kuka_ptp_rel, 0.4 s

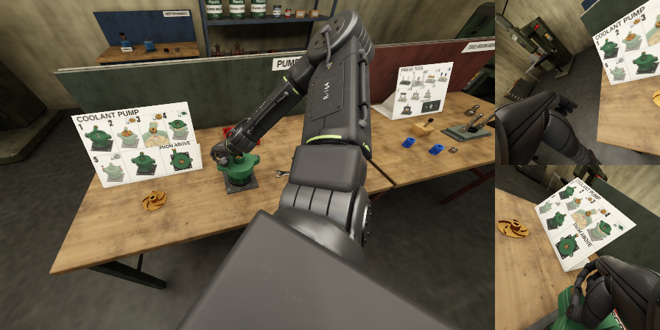R joints -26 121 -14 126 14 -27 115, 438 -372 119, 8 5 -100, 99 -12 8, 5, tips 13 26 90, 17 50 92, 6 37 54, -8 33 49, -18 33 44. L joints 104 37 -90 105 68 -81 69, 559 102 305, 0 0 -100, -100 0 0, 81, tips 13 10 103, 18 -89 104, 3 -90 105, -11 -90 102, -24 -88 86. Torso joints 749. Base. Head -56 48. Camera 97 -68 598, 38 -56 -74, -83 -56 0

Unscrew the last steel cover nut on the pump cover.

R: PTP_REL {A1 -4.05, A2 -4.69, A3 6.38, A4 -15.32, A5 -17.61, A6 37.88, A7 -21.93}
R: GRIP(0.0)
R: SET_middle({middle_x 0.0, middle_y 0.5, middle_z -1.0})
R: SET_ring({ring_x 0.1, ring_y 0.9, ring_z -1.2})
R: SET_little({little_x -0.2, little_y 1.0, little_z -0.5})
L: PTP_REL {A1 0.01, A2 0.11, A3 0.01, A4 0.12, A5 0.00, A6 0.00, A7 0.02}
